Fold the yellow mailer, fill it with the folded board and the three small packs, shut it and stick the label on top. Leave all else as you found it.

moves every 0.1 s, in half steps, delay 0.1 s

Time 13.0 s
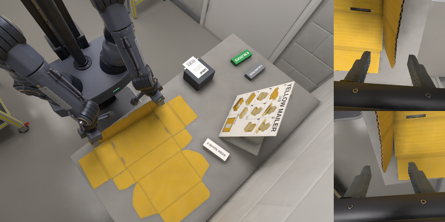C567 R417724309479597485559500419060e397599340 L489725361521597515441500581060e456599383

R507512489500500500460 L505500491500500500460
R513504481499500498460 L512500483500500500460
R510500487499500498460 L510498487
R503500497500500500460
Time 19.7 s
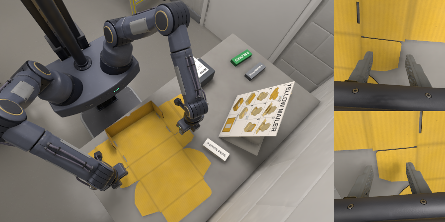C567 R449732269505600505581493559053e391624297 L522732323494600496581507559052e502623383

R502506499
hold
hold
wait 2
R498504501 L498504501
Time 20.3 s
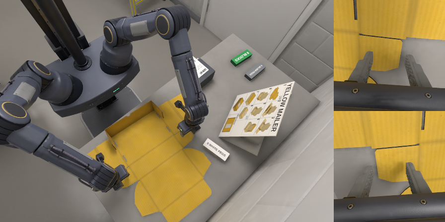C567 R449734268505600504581493559053e392626296 L523734322494600496581507559052e503625381

R498510501 L500512500
R498518501 L499520498
R500524503 L499522498
R498520501500502500500 L499520498
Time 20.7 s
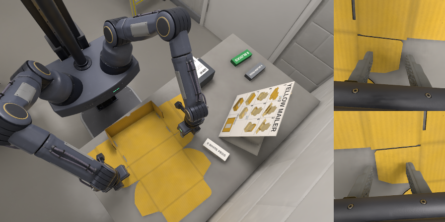C567 R449736268505600504581493559053e393627295 L523736321494600496581507559052e504627380

R498514501 L498514501
R498506501 L498506501500502500500
hold
L498500501500500500500
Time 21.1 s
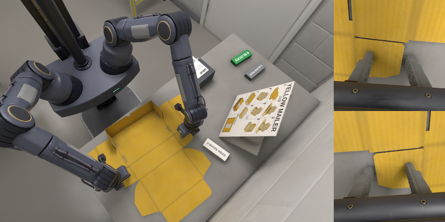C567 R449739268506600504581493558053e394629295 L523739321494600496581507558052e504629378

hold
L497500500
R504502507 L492500496
R509504511 L486502493
R510502512 L488502492
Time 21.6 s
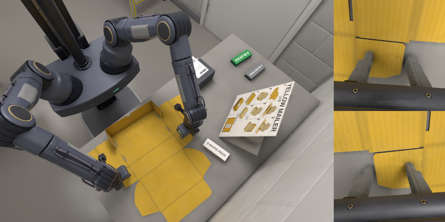C567 R449739268505600503581494558053e395629295 L522739321495600496581507558052e504628378

L492500496
R505498506 L495496497
R505492506 L495490497
R506486508 L493484498
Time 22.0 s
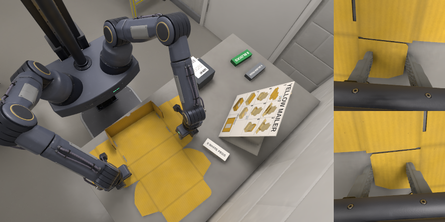C567 R450739269504600503581495558053e396629295 L522739320495600497581506558053e503628377

R506482508 L493482498
R506478508 L492478496
R508472509 L489474493
R512466511 L485466492
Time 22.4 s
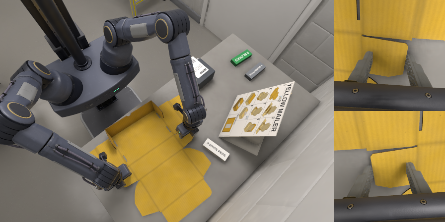C567 R451736269505600504581494558053e395627296 L521735320495600496581506558053e503627378

R517462514 L480462488
R523460518 L474460485
R525464521 L473466483
R520478517 L478478487
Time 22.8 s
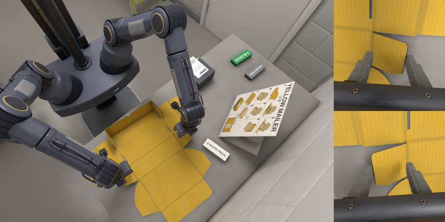C567 R453728271504600503581494558053e394624299 L518728318495600496581506558053e500623379

R509494511 L489494493
R493510498 L504512505
R481522490 L513524513
R477528485 L517530514
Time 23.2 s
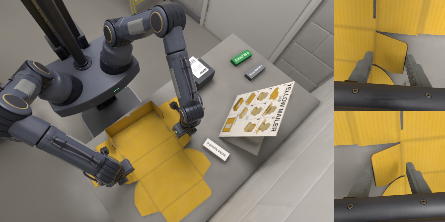C567 R454728272505600504581494558053e395623300 L518728318495600496581506558052e499622380

R478528487 L518526516498500501500
R480524488503500495500 L518522516495500507500
R481518490507500489500 L516518516492500509500
R488508492 L509510508495500507500
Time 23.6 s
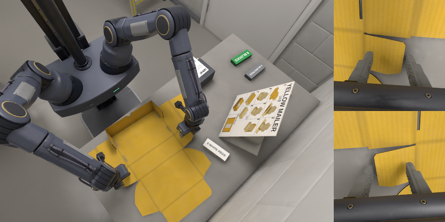C567 R449734269509599507581489558053e391626295 L523734321491599493581512558052e505626382

R493500498502500496500
R498498501
hold
R500500503
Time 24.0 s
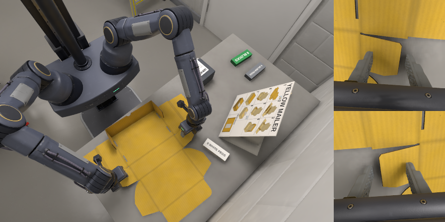C567 R449734268511599507581487558053e389627294 L523734321489599493581513558052e506627382

R504504505 L497506500
R509508508502500499500 L496514498
R512506511 L491512495
R513498513 L485500492
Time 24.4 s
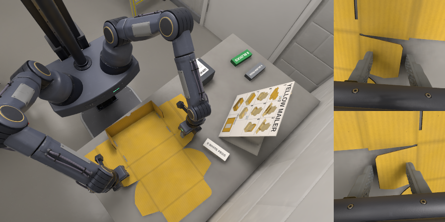C567 R450736269511599508580486558053e390627294 L523736321489599493581513558052e506628381

R514484514502500496500 L482484491497500503500
R515470511505500491500 L485468492494500508500
R518462516510500487500e474496493 L478458487490500513500
R524460519511500485500e474498493 L472452482488500517500
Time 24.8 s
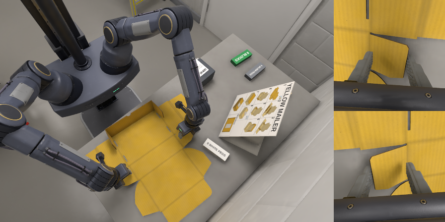C567 R453732271515598510580482557053e390626295 L520732319486599490580517557052e505627382

R530458524512500483500e478498495 L464452475487500519500
R536458527512500483500e482500494 L460456474487500519500
R536466527512500483500e485506492 L461468475487500519500
R535476526513500481500e488510489 L464476475486500517500
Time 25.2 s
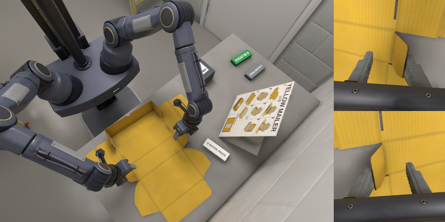C567 R460723276527595519577468555053e385625294 L512723314473594481577533555052e506625387

R535488526513500481500e493518485 L465488477486500517500
R536496527513500481500 L462496477487500519500
R532504526513500481500 L462506477487500519500
R532510526513500481500 L465512477487500519500
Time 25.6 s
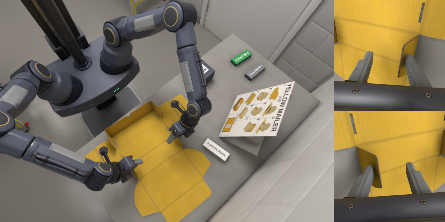C567 R468721282539588527572452551053e383628291 L505721308461588472571548551052e509627389

R528518524512500483500 L471518480488500517500
R525524521512500483500 L473522483487500516500
R520528517508500488500 L474526485491500511500
R517530514 L480530488497500505500
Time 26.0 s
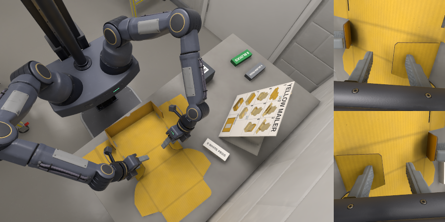C567 R474726286549580535565440546053e381636286 L499725304451580465565560546052e514634388

R513526513502500499500 L485526492
R509520508 L491520495
R504510505 L494510499
hold
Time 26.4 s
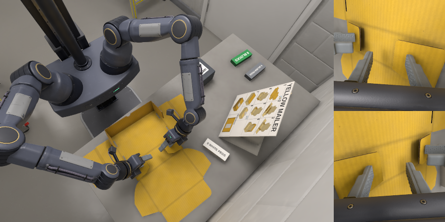C567 R476731288550579536564439546053e384641284 L496731302450579464564561546052e515638386

hold
L498500501
hold
hold
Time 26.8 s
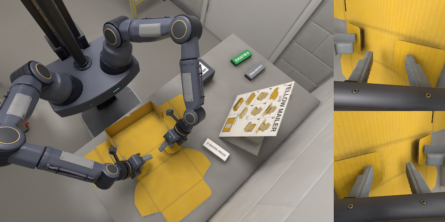C567 R477731288550579536564439546053e384641284 L496731302450579464564561546052e515638386

hold
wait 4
R491486495497500503500 L506484508500500497500
R480470488495500507540 L517468514505500493540
R461448478489500515540 L534448529511500485540
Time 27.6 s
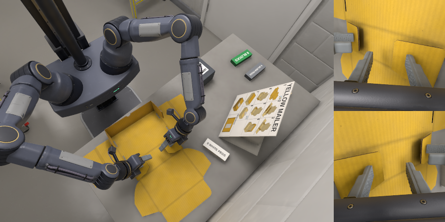C567 R475729287549580535565440547053e384640285 L497729303451580465565560546052e515638386

R444434471485500523540 L545436541515500477540
R431426474482500525540 L546428555517500473540
R423434483481500527540 L539434566519500473540e460434533
R411458493479500528533 L534458581521500472534
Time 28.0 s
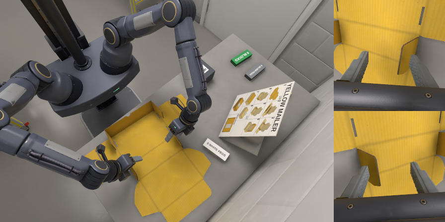C567 R463716282536590525573457552074e381625293 L506716312465590474573543552073e508624391

R398482502480498529500 L532482598521500472500
R383500506480498529500 L531500612521502472500
R380514509480500529500 L530514613521500472500
R393532509482500525500 L526534603518500475500
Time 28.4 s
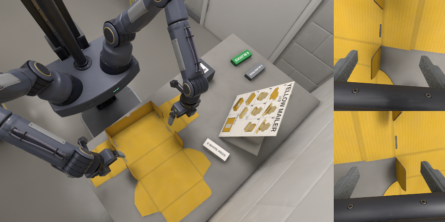C567 R441713282516598511580481557100e374612304 L514713334485598489580519557100e500612400

R410550505487500519500 L523550587513500481500
R430572501492500512500 L521572566509500489500
R450580500 L516580547
R469568500500500503500e510528468 L509568529502500499500
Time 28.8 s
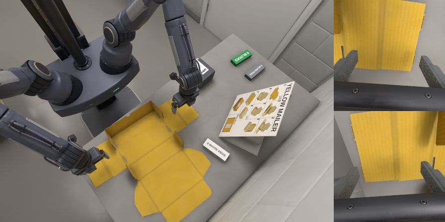C567 R423725282504600502581495558100e373609307 L518725350496600497581505558100e498610403

R480546501e508522475 L505544519
R488522502 L502520509
L501506504
hold
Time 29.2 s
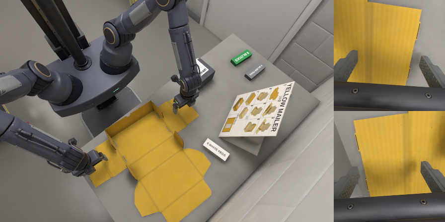C567 R420734282503600502581496558100e374613302 L520734354496600497581505558100e502614400

hold
R500504500 L497504500
R500510500 L497510500
R499518498 L497518500
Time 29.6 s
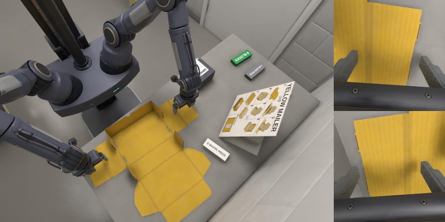C567 R420735282503600502581496558100e375614302 L520735354496600497581504558100e502614400

R497522500 L496522501
R497522500 L496520501
R500516500 L497514500
L497506500
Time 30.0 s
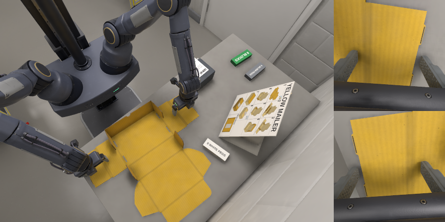C567 R420739282503600502581496558100e377616300 L519739353496600498581504558100e504616397

R498502501
hold
hold
R505502506 L492502496
R512502511 L486500493
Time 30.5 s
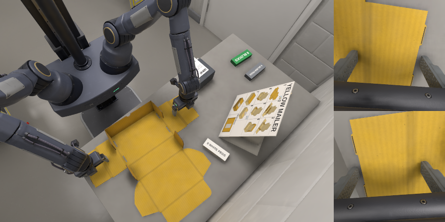C567 R420739282503600502581497558100e378616300 L519739353497600498581504558100e504617397

R512500511 L485500492
R508500509502498499500 L492500496500500500500
R505498506498498501500 L494498499502500496500
R505494506495498507500 L493494498506500492500
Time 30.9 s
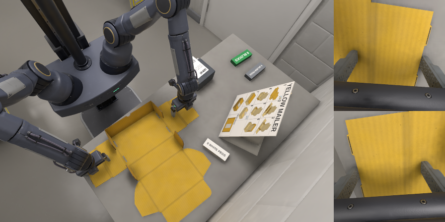C567 R421739282502600502581497558101e379616300 L518739352497600498581503559101e503617395

R505492506492500512500 L493492498508500488500
R505490506492500512500 L493490498508502488500
R505486506 L492484496
R508478506500498497500 L491476495498500501500
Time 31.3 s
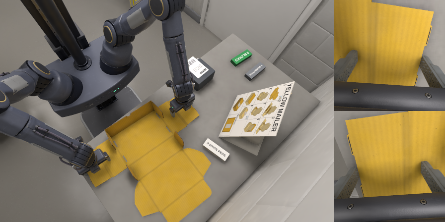C567 R421738283494600496581507558101e385615303 L518738352506600504581493558101e498614390

R512466511504498492500 L487466490494500508500
R517458514508500488500 L483460488490500513500
R521458516510500487500 L478458487490500513500
R524462519508500488500 L474462485492500512500
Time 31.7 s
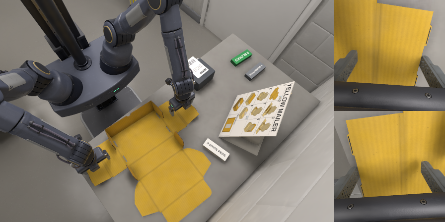C567 R422732284497600498581504558101e380612305 L516732351503600502581497559101e497611395

R524470519505498491500 L473470483
R520482517503498495500 L478482487
R500508503502500499500 L497508500498502501500
R483530488498500501500 L517532514500502497500
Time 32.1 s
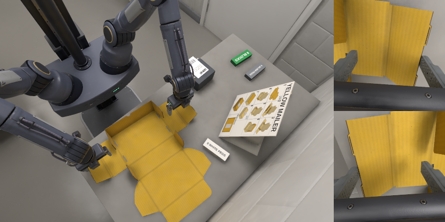C567 R426725286501600501581499558101e377609307 L513725349499600499581501559101e495609399

R477540485497500505500 L523540518503500495500
R480536488497500505500 L517536514503500495500
R480524488503500495500 L517524514497500505500
R480510488512500483500 L516510516488500517500
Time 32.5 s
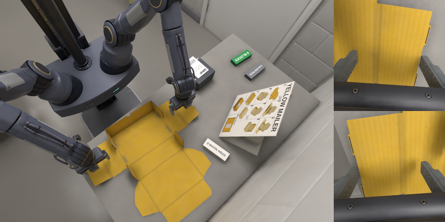C567 R422733283497600498581503558100e380612305 L517733352503600502581497558100e497612395

R486500493510500484500 L512500511489500515500
hold
L500498500498500501500
L498500501
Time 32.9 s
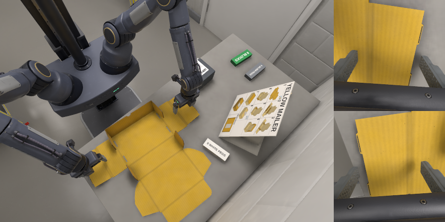C567 R419734281506600504581493558100e373614302 L520734354494600496581507558100e502614401

hold
hold
hold
R503514503 L497512500
R507526505 L494524499502498499500
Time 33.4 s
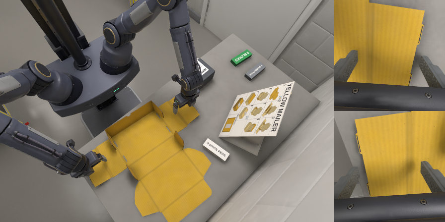C567 R419734281506600504581493558100e374614301 L520734354494600495581508558100e503615400

R511520507498498501500 L491520495
R513502510500498500500 L485502492
R510482512502500499500 L486484493497500503500
R509468511503500495500 L488466495494500505500e499490527
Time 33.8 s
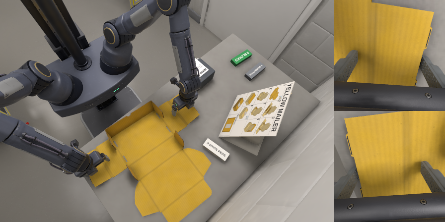C567 R422738283506600504581493559100e376616300 L518738352494600496580507559100e503616398

R518452516508500488500 L480450488491502511500
R525444521511500485500 L472442482490502513500
R533444524510500484500 L465446477490500516500
R536454527510500484500 L463456474490500516500
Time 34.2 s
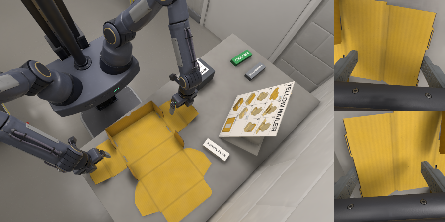C567 R426727286513599509580484558101e369611304 L514727350487599490580516558101e501612406

R536468527511500485500 L463468474489500515500
R535478526511500485500 L463478474489500515500
R533486527511498485500 L465488477489500515500
R533492527511498485500 L465494477489500515500
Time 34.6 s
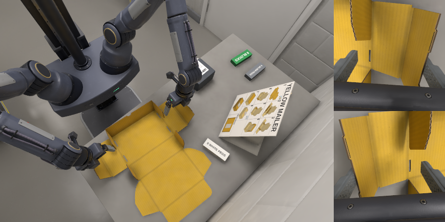C567 R432721290522596516578473556100e367611304 L507721345478596484578527556101e501611408

R532500526511500485500 L466500479489500515500
R530506524510500484500 L469506479489500515500
R526512522510500484500 L472510482490500513500
R524516519510500487500 L474514485490500513500
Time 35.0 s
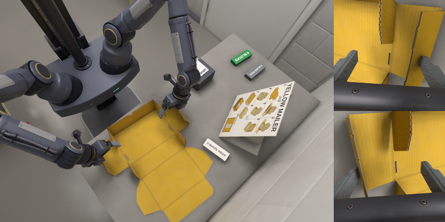C567 R439721295531592522575461554100e366614301 L501721340468592477575539554100e503613409

R520518517510500487500 L477516485490500513500
R518518516508500488500 L478520487492500512500
R514522514505500493500 L480522488495500507500
R512526511503500497500 L484524490
